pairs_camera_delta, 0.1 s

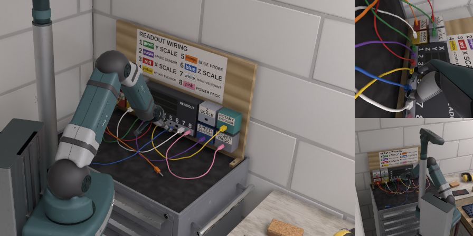R -38 32 2101, 55 57 62, -26 -59 77, 2, tips 14 28 125, 26 49 120, 5 40 64. Base. Camera 1118, 6 -87 -48

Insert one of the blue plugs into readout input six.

position x=+3 y=-1 z=+1 rotation rx=+2.3 ry=+0.6 rz=+1.3 grip=-2 thumb thumb_x=+6 thumb_y=+19 thumb_z=-5 index index_x=-6 index_y=-11 index_z=-6 middle middle_x=+0 middle_y=+0 middle_z=+1 | base forward=+0 left=+0 turn_left=+0.0
